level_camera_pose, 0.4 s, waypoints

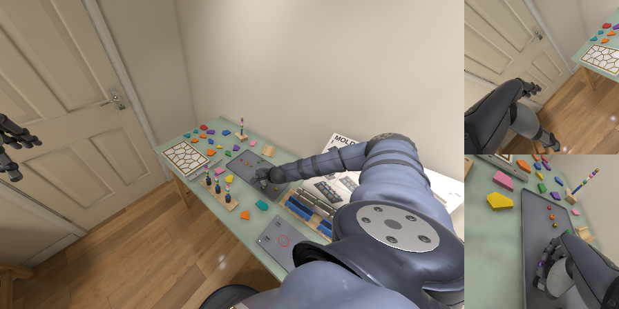R 145 668 478, 1 100 0, -27 1 96, 3, tips 18 33 106, 18 59 108, 6 44 66, -10 41 58, -21 41 53. L -441 230 235, 0 100 0, 51 0 -86, 96, tips 15 12 123, 21 -106 124, 4 -106 125, -13 -107 122, -28 -104 102. Base. Head -31 44. Camera 669, 0 69 73, 100 0 0
R536667370501600500473501596003t500500500i500500500m500500500r500500500l500500500 L390558309500600500551500414096t500500500i500500500m500500500r500500500l500500500 B500500500 E500500

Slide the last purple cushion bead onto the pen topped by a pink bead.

R535661369501600499476501597001t500502499i501496499m500501499 E501500
